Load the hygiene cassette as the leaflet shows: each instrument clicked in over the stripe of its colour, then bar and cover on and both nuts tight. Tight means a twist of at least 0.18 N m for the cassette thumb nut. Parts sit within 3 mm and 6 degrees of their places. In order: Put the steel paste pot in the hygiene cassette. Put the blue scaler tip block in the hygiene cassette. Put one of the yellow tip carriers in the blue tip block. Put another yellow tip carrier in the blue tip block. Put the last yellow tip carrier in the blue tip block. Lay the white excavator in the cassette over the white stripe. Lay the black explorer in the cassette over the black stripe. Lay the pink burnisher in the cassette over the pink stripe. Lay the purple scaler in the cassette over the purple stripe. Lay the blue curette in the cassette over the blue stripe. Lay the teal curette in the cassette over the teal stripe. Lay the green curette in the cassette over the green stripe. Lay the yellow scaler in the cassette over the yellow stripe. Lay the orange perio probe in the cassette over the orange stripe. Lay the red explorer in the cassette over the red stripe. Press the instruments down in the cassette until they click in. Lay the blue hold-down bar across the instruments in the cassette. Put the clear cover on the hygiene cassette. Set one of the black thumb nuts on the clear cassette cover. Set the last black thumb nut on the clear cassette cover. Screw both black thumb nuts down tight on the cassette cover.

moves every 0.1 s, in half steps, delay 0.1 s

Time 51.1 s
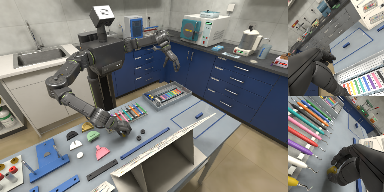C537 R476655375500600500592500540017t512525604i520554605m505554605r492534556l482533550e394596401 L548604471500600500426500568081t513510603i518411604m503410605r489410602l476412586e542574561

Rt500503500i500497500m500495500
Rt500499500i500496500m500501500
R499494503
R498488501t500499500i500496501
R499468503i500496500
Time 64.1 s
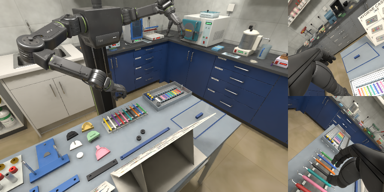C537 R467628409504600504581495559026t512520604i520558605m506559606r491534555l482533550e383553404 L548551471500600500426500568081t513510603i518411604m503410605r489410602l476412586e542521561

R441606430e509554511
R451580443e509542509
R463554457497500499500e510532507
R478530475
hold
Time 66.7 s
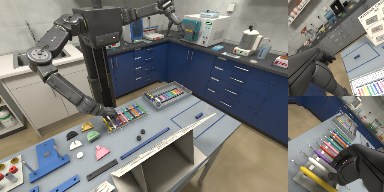C537 R456650396504600503581495558014t513526604i519553605m505551605r491534555l482533549e384563406 L548551471500600500426500568081t513510603i518411604m503410605r489410602l476412586e542521561

R499524503t500503499i500498500m500499500
R499514503499500498500t500508498i500497499m500497499r500500498l500500498
Rt501513496i499494498m500494498
Rt500497501i500501501m500502501r500500501l501500500
Rt500494502m500503501r500500501l500500501
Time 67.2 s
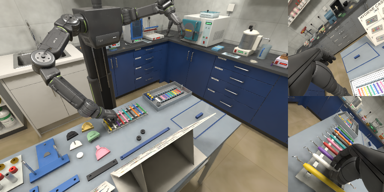C537 R456654396504600503581494558006t513531603i519550604m505549604r491534554l482533549e386566407 L548551471500600500426500568081t513510603i518411604m503410605r489410602l476412586e542521561

Rt500494502i501503501m500504501
hold
Rt499500500m500504501
Rt500505500i500496500m500498501
Rt500507500i500495500m500497501
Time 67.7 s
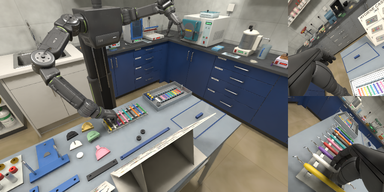C537 R456654396505600503581494558015t513525605i520553605m505552605r492534555l482533550e386566407 L548551471500600500426500568081t513510603i518411604m503410605r489410602l476412586e542521561

Ri500495500m500496501
Rt500501500i500494500m500499500
Rt500505498i499498499m500499499
R499492503t501511496i498496498m500497498r500500499l500500499
R501482502t502517494i498495497m500495497r500500497l501500498
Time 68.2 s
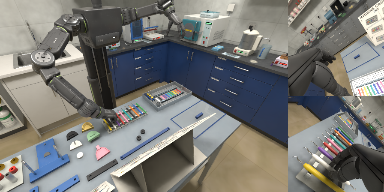C537 R456654396505600503581494558007t512528605i521548606m505549605r492534555l482533550e386566407 L548551471500600500426500568081t513510603i518411604m503410605r489410602l476412586e542521561

R502462505m500494497
R507446516499502503500t502514495i499493497l501501498
R515428535496506506500m499493497r500500498l501500498e485444485
R527420556493508510500r500500498l500500498
R536422576492510512500r500500498l500500498
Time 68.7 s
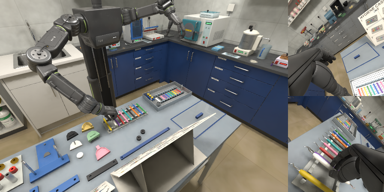C537 R457647397503600502582496557005t513531604i520549605m506549605r492534552l483533547e383561406 L548551471500600500426500568081t513510603i518411604m503410605r489410602l476412586e542521561

R542434584494510511500
R536454576r500500498l500500498
R526472558498504505500
R514484537
Rr500501499l500501499
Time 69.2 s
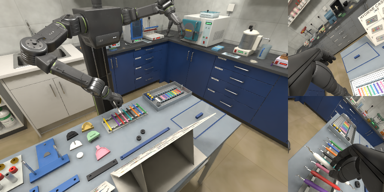C537 R464636411497600498585504553005t513531604i520549605m505549605r492534549l482533544e385551403 L548551471500600500426500568081t513510603i518411604m503410605r489410602l476412586e542521561

hold
hold
hold
Rt501513495r500501499l500501499
B502504501
B508514505
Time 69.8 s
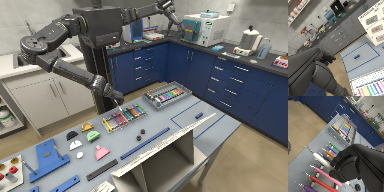C537 R465635413496600498585504552005t513531604i520549605m505549605r492535548l482534543e385550403 L548551471500600500426500568081t513510603i518411604m503410605r489410602l476412586e542521561

B514527509
B520538512
B525547515
B528553518
B529556518
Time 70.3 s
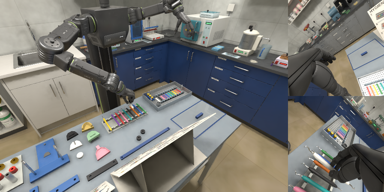C537 R484635420496600498583504555005t512531604i520548605m505549605r492535547l482535542e407550407 L566551481500600500424500565081t513510603i518411604m503410605r489410602l476412586e557522572

B529554517
B526549516
B522541514
B516531510
B510519506
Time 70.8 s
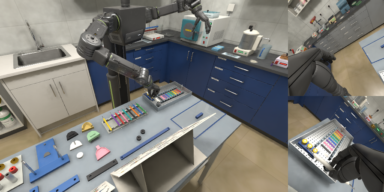C537 R520635436496600497580505560005t512531604i520548605m505549605r492535547l482535542e441550417 L598552501500600500420500560081t513510603i518411604m503410605r489410602l476412586e582521590

hold
hold
hold
R497500499
hold
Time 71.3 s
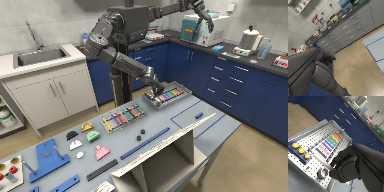C537 R525635438497600498579504561005t512531604i520548605m505549605r492535547l482535542e447550420 L601551504500600500420500559081t513510603i518411604m503410605r489410602l476412586e586521594

hold
hold
hold
hold
hold
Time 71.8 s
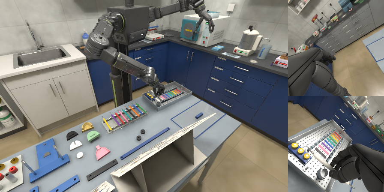C537 R526635438496600498579504561005t512531604i520548605m505549605r492535547l482535542e448550420 L603551505500600500420500559081t513510603i518411604m503410605r489410602l476412586e586521594

hold
hold
R503506512498502501500
R506514524497504503500
R513530544494506507500
